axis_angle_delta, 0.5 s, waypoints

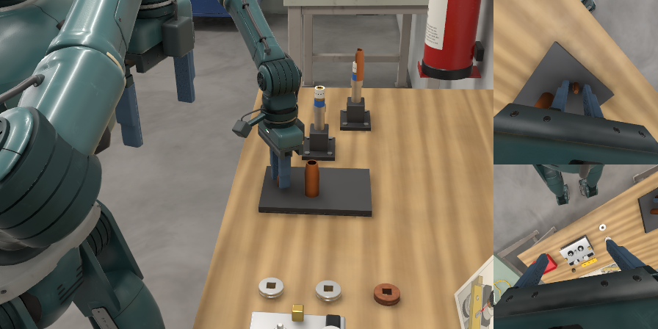R 285 -44 372, 0 0 -100, 0 100 0, 110. L 261 376 34, 0 -1 -100, -71 71 -1, 27. Base. Camera 667 -611 695, -38 78 -51, 91 41 -4

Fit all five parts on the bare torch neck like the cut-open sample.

left position: 0.0 0.0 -0.4; gripper: 1.6
base: 0.0 0.0 0.0
